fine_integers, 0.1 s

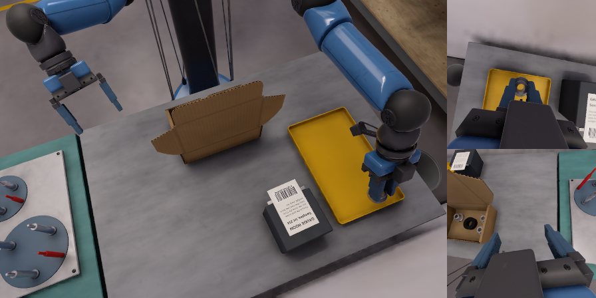R 436 -276 170, 58 27 -76, 42 -91 0, 94. L 726 345 94, 43 7 -90, 17 -99 0, 26. Base. Camera 829 -23 724, -41 4 -91, 19 98 -4
43635,-27579,17046,-27492,-6058,-10063,9400,72561,34461,9417,-30147,-2615,-7009,2608,0,0,0

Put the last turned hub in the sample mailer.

43632,-27583,17047,-27492,-6056,-10064,9400,72583,34463,11882,-30160,-2620,-6979,0,4,7,2
